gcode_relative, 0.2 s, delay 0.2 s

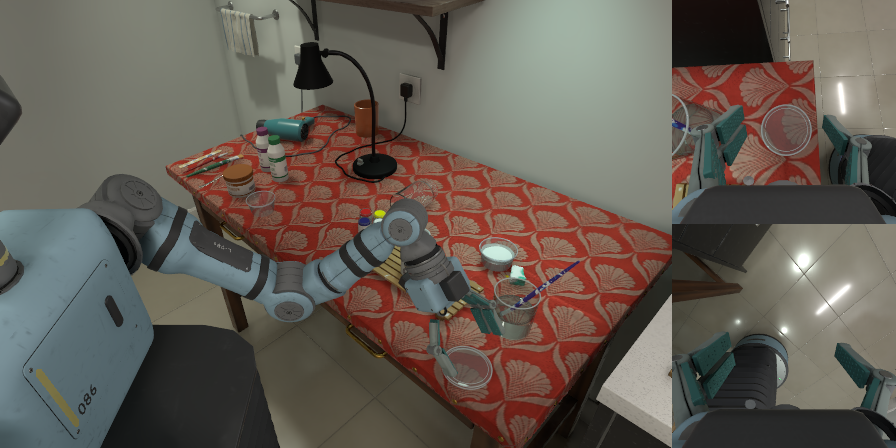R 553 -212 66, 0 0 -100, 0 -100 0, 120. L 554 169 55, 45 -36 -82, -71 -70 -7, 96. Camera 417 -304 651, -10 80 -59, 99 7 -7

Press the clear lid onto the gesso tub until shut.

G4 P0
